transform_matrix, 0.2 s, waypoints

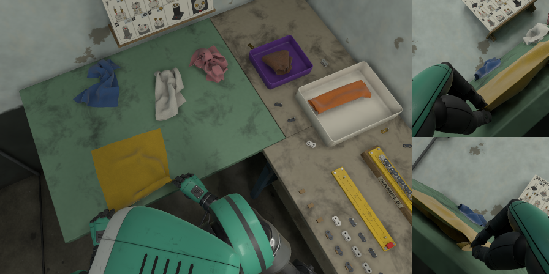R 323 -126 849, 69 31 -66, 60 27 75, 0, tips 12 43 124, 18 50 125, 6 45 63, -10 43 56, -22 41 51. L 324 129 848, 64 -26 -73, -67 27 -69, 0, tips 14 -38 126, 17 -51 126, 6 -45 63, -10 -43 56, -22 -42 51. Base. Camera -14 -92 2042, 35 -17 -92, -45 -89 0
right matrix: -0.416 0.598 0.685 0.323 0.909 0.275 0.312 -0.126 -0.002 0.753 -0.658 0.849; gripper: 0.000; thumb: 0.012 0.043 0.124; index: 0.018 0.050 0.125; middle: 0.006 0.045 0.063; ring: -0.010 0.043 0.056; little: -0.022 0.041 0.051
left matrix: -0.370 -0.675 0.639 0.324 -0.929 0.268 -0.255 0.129 0.001 -0.688 -0.726 0.848; gripper: 0.000; thumb: 0.014 -0.038 0.126; index: 0.017 -0.051 0.126; middle: 0.006 -0.045 0.063; ring: -0.010 -0.043 0.056; little: -0.022 -0.042 0.051
base: 0.000 0.000 0.000

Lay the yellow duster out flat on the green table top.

right matrix: -0.416 0.598 0.685 0.322 0.909 0.274 0.313 -0.126 -0.001 0.753 -0.658 0.848; thumb: 0.016 0.054 0.120; index: 0.019 0.039 0.121; ring: -0.010 0.044 0.056; little: -0.021 0.041 0.051
left matrix: -0.370 -0.675 0.638 0.323 -0.929 0.268 -0.255 0.129 0.001 -0.687 -0.726 0.847; thumb: 0.017 -0.054 0.120; index: 0.019 -0.038 0.121; ring: -0.010 -0.042 0.056; little: -0.021 -0.041 0.052
base: 0.000 0.000 0.001
